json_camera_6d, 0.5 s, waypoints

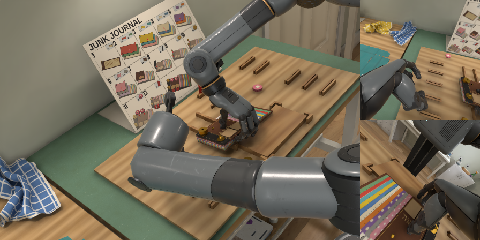R 162 28 1127, 12 79 60, 80 28 -52, 58, tips 17 -5 123, 26 79 125, 6 60 125, -13 57 121. L -15 97 929, 53 27 80, 84 -30 -45, 18, tips 17 -22 107, 26 -70 109, 6 -44 75, -13 -40 67. Base. Camera 1581, -14 -78 -61
{"right": {"position": [0.162, 0.028, 1.127], "rotation": [0.581, -0.549, 0.601, 0.805, 0.278, -0.525], "gripper": 0.058, "thumb": [0.017, -0.005, 0.123], "index": [0.026, 0.079, 0.125], "middle": [0.006, 0.060, 0.125], "ring": [-0.013, 0.057, 0.121]}, "left": {"position": [-0.015, 0.097, 0.929], "rotation": [-0.119, -0.914, 0.389, 0.841, -0.301, -0.449], "gripper": 0.018, "thumb": [0.017, -0.022, 0.107], "index": [0.026, -0.070, 0.109], "middle": [0.006, -0.044, 0.075], "ring": [-0.013, -0.040, 0.067]}, "base": [0.000, 0.000, 0.000]}

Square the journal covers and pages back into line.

{"right": {"position": [0.164, 0.029, 1.126], "rotation": [0.580, -0.551, 0.601, 0.803, 0.262, -0.535], "gripper": 0.040, "thumb": [0.017, 0.008, 0.123], "index": [0.026, 0.069, 0.125], "middle": [0.006, 0.058, 0.125], "ring": [-0.013, 0.053, 0.121]}, "left": {"position": [-0.016, 0.097, 0.930], "rotation": [-0.120, -0.913, 0.390, 0.841, -0.302, -0.449], "gripper": 0.019, "thumb": [0.018, -0.022, 0.107], "index": [0.026, -0.070, 0.109], "middle": [0.006, -0.044, 0.074], "ring": [-0.013, -0.040, 0.067]}, "base": [0.000, 0.000, 0.001]}
